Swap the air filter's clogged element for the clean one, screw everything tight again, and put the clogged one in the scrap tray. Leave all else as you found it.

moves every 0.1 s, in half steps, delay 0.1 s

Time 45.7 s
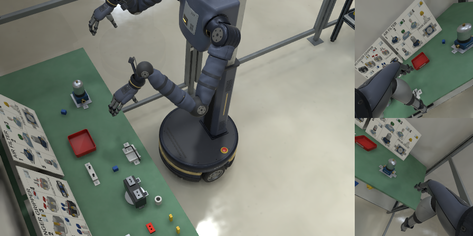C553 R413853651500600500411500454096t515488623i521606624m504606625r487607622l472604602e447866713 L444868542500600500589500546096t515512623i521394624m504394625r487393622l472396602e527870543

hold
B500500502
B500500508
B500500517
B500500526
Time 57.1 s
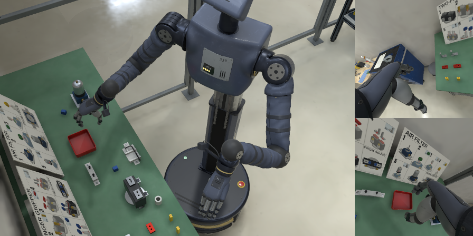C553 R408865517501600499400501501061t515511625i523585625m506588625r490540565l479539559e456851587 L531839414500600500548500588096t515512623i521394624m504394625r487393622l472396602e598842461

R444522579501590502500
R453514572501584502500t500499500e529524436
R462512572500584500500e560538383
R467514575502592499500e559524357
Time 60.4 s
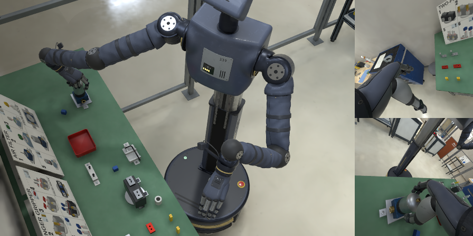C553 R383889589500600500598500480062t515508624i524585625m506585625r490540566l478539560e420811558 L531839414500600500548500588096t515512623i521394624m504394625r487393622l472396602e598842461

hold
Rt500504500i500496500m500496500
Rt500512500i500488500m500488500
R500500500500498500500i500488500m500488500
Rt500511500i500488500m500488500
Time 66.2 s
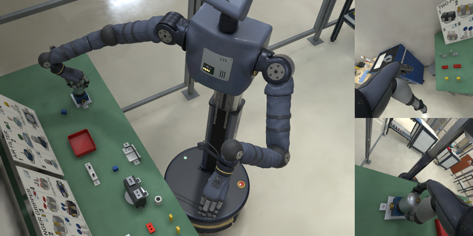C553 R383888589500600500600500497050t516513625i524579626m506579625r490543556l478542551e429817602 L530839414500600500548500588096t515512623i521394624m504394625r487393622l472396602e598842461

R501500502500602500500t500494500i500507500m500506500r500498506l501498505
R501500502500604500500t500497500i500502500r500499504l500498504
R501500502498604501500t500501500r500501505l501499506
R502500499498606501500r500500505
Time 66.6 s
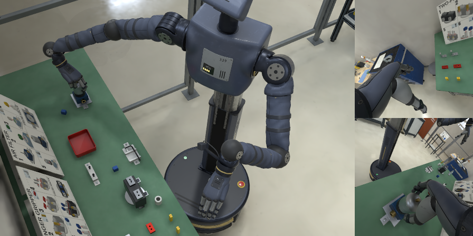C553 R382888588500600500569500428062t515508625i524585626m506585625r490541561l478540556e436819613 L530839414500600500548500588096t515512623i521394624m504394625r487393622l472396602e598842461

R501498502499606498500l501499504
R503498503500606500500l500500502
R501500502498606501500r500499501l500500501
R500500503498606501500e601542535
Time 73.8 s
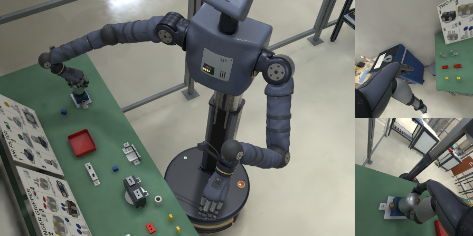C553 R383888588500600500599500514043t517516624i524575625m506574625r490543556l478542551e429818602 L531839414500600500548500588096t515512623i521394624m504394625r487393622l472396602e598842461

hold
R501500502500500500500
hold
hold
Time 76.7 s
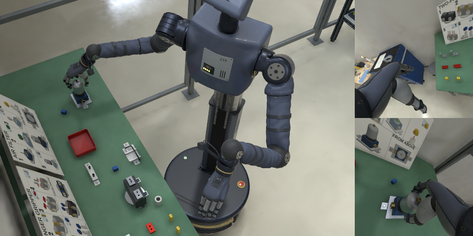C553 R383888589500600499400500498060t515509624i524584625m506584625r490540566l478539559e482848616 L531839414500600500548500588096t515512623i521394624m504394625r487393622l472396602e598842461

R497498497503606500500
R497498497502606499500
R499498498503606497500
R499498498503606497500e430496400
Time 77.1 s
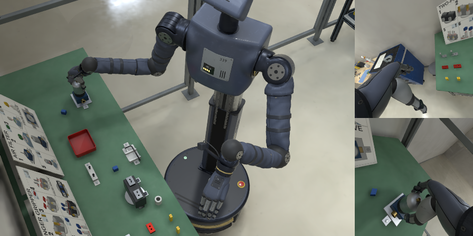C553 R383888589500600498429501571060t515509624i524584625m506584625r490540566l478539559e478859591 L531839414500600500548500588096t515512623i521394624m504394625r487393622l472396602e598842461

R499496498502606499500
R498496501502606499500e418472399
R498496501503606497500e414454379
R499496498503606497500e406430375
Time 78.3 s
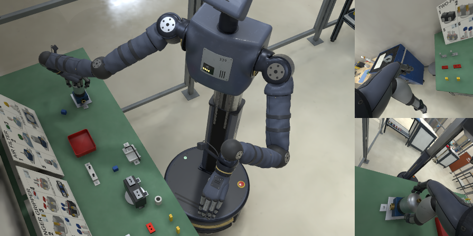C553 R383888589500600500600500500060t515509624i524584625m506584625r490540566l478539559e424817553 L530839414500600500548500588096t515512623i521394624m504394625r487393622l472396602e598842461

hold
hold
Rt500508500i500493500m500493500
Rt500512500i500488500m500488500
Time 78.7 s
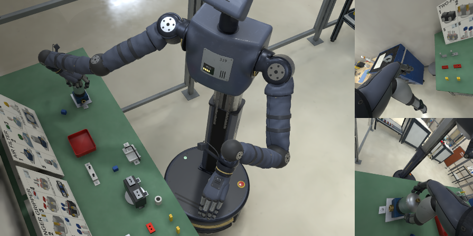C553 R383888589501600500600499496060t515509624i524584625m506584625r490540566l478539559e423816555 L530839414500600500548500588096t515512623i521394624m504394625r487393622l472396602e598842461

R498500501498498501500t500512500i500488500m500488500
R500500500498496501500t500502500i500499500m500500499
R500500500501490502500t501519496i499493498m500493497r500500498l500500499
R500500500501478502500t503535490i498484496m500485495r500500497l501500497
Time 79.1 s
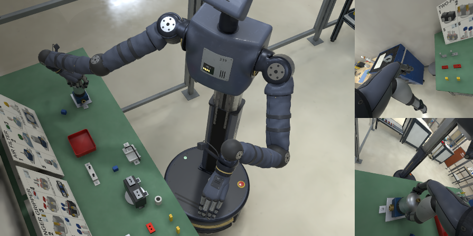C553 R383888589500600499600500497046t515515625i524576626m506576626r490540566l478539559e424816554 L530839414500600500548500588096t515512623i521394624m504394625r487393622l472396602e598842461

R500500500500446500500t504543485i498479495m500480494r500500497
R503500500500414500500m500481493r500500497l501501497e541530431
R503500500501398502500t504544484i497476494m499477493r500500497
R503500500503394500500r500500497l500500498
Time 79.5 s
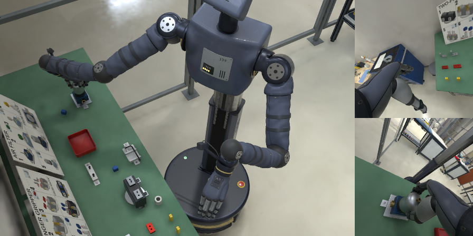C553 R382888589500600499593501536043t516518624i525576625m506576625r490540562l479540556e429820545 L530839414500600500548500588096t515512623i521394624m504394625r487393622l472396602e598842461

R500500500502394499500i497476494r500500497l500500498
R500500500500396500500e583546437
R500500500501396502500t503544483m501479492r500501498l500501498
R500500500501394502500
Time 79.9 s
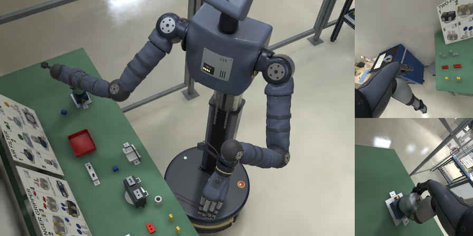C553 R383888589500600499530501595043t516517624i524576625m504575625r490540559l479540553e450833527 L530839414500600500548500588096t515512623i521394624m504394625r487393622l472396602e598842461

R499500498501394502500
R499500498501396502500t502544483r499501499l500501499
R500500500501396502500
R500502500500396500500
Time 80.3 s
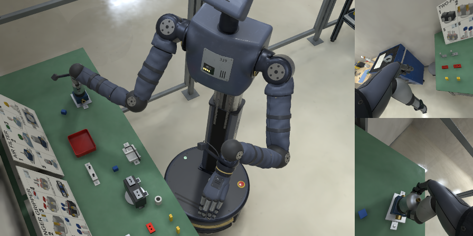C553 R383888589500600499462501592043t515518624i524576625m505575625r490541557l478541552e462840525 L530839414500600500548500588096t515512623i521394624m504394625r487393622l472396602e598842461

R500502500500396500500t504544483m500478492r500501499l500500499e548566577
R500502500500396500500
R500502500498394501500
R500502500497394500500
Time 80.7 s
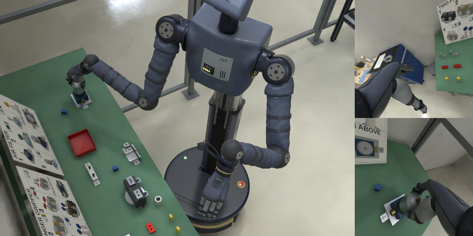C553 R383888589500600501404500528043t514518624i525576625m505576625r490542556l478542551e473856547 L530839414500600500548500588096t515512623i521394624m504394625r487393622l472396602e598842461

R500502500499394498500
R500502500497394500500e480506618
R502502499497396500500
R500502497499396498500
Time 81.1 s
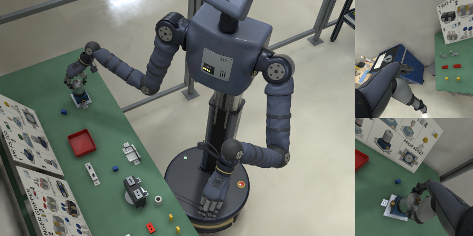C553 R383887589500600500413500451042t514518624i525575625m505576625r490542556l478542551e469859573 L530839414500600500548500588096t515512623i521394624m504394625r487393622l472396602e598842461

R499502498499396498500e445470592
R500500500497396500500
R500500497497396500500e438448582
R500500497500396500500e442432595
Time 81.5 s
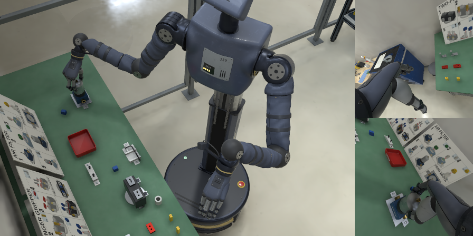C553 R383887589500600500465500406042t514518624i525575625m505575625r490542556l478542551e460853588 L531839414500600500548500588096t515512623i521394624m504394625r487393622l472396602e598842461

R500500497500396500500t506545483r500501500e437416596
R500500497500396500500e428404572
R502500499497398500500e424408531
R502500499497398500500
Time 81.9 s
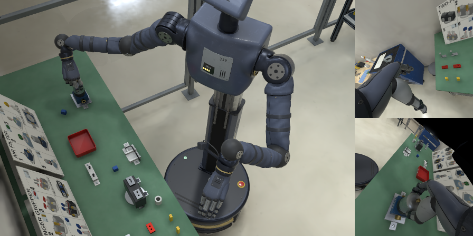C553 R383887589500600501544501410042t515517624i525575625m505575625r490543556l478542551e445835607 L530839414500600500548500588096t515512623i521394624m504394625r487393622l472396602e598842461

R500500497500396500500
R500498497500396500500
R500496497500398500500e467462486
R499494498500404500500e473452505
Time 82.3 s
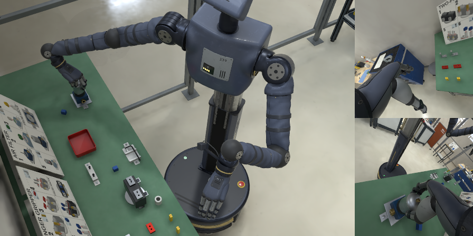C553 R383887589500600500595500467042t515517624i525575625m505575625r490543556l478542551e433823602 L530839414500600500548500588096t515512623i521394624m504394625r487393622l472396602e598842461

R501492502500438500500e484460511
R503488500e492476512
hold
R502496499499500498500
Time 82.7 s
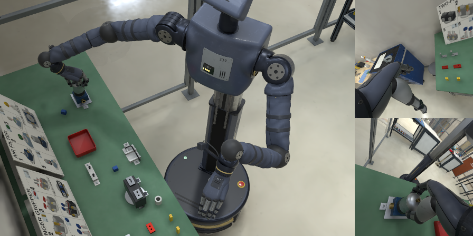C553 R383886589500600500599500514042t515517624i525575625m505575625r490543556l478542551e429815604 L530839414500600500548500588096t515512623i521394624m504394625r487393622l472396602e598842461

hold
hold
R500472500e495474515
R500444503500502500500e491444529
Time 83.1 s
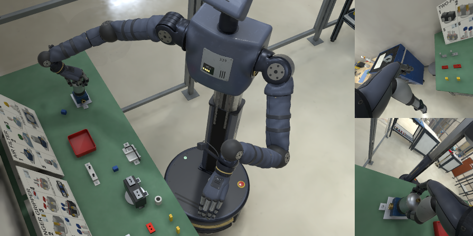C553 R383885589500600500599500514042t515517624i525575625m505575625r490543556l478542551e429815604 L530839414500600500548500588096t515512623i521394624m504394625r487393622l472396602e598842461

R499418508500514500500e490420538
R500408513500530500500e494420539
R497428521500558500500e513456539
R495462534500586500500e527500540
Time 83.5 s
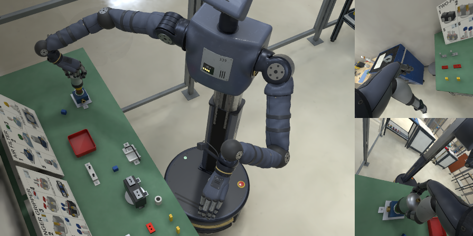C553 R382870590500600500600500502042t515517624i525575625m505575625r490543556l478542551e427800612 L530839414500600500548500588096t515512623i521394624m504394625r487393622l472396602e598842461

R494486542499600498500e536516545
R491496545499604498500e547522549
R491500545500604500500
R494500542500602500500
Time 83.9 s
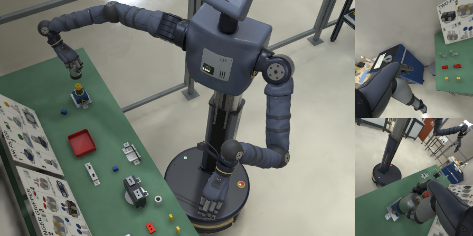C553 R380865600500600499570499429042t515517624i525575625m505575625r490543556l478542551e437804624 L530839414500600500548500588096t515512623i521394624m504394625r487393622l472396602e598842461

R495502541500602500500i496476493m501479493
R494502539501604502500
R494506539501602502500e589554537
R493512538500602500500e589556524
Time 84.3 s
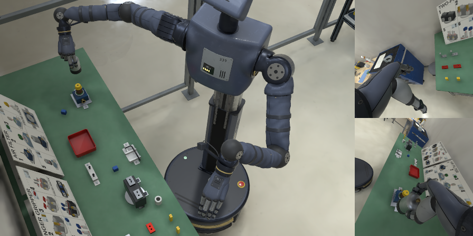C553 R379865608500600500508500400043t515517624i524575625m505575625r490543556l478542551e450811633 L530839414500600500548500588096t515512623i521394624m504394625r487393622l472396602e598842461

R493520535500604500500
R495528531501602502500
R497544527501602502500
R497562521500602500500
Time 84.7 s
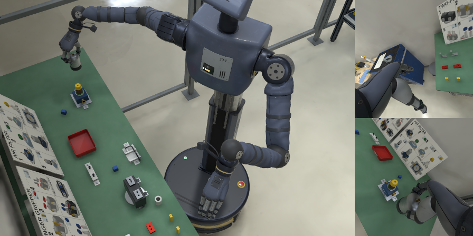C553 R377869616501600500435500424043t515517624i524575625m505575625r490543556l478542551e469821638 L530839414500600500548500588096t515512623i521394624m504394625r487393622l472396602e598842461

R498588510500598500500e546558474
R499608498501592502500e533582446
R498600491501574502500
R498578491501556502500
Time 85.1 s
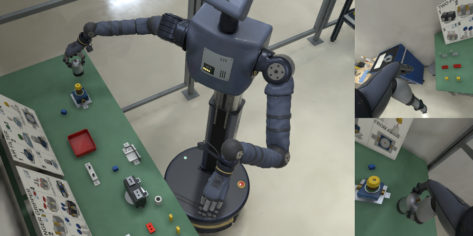C553 R377887620501600499401501489043t515517624i524575625m506575625r490543556l478542551e480834632 L531839414500600500548500588096t515512623i521394624m504394625r487393622l472396602e598842461

R499552493503536500500
R500530494503520500500
R502514496
R502506496502502499500
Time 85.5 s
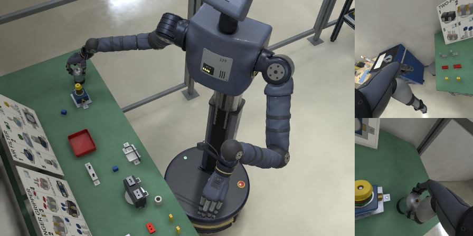C553 R377900619500600499402500520043t515517624i524575625m506575625r490543556l478542551e480844622 L530839414500600500548500588096t515512623i521394624m504394625r487393622l472396602e598842461

R500506497
hold
R500500500500500500500
hold
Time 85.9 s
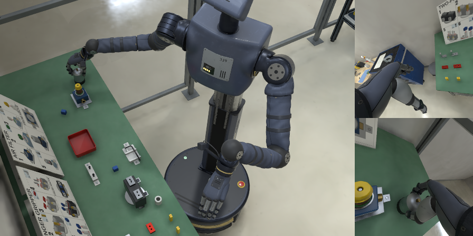C553 R377900619500600499402500522043t515517624i524575625m506575625r490543556l478542551e480844621 L530839414500600500548500588096t515512623i521394624m504394625r487393622l472396602e598842461

hold
hold
R500498500500500500500
hold
R500500500
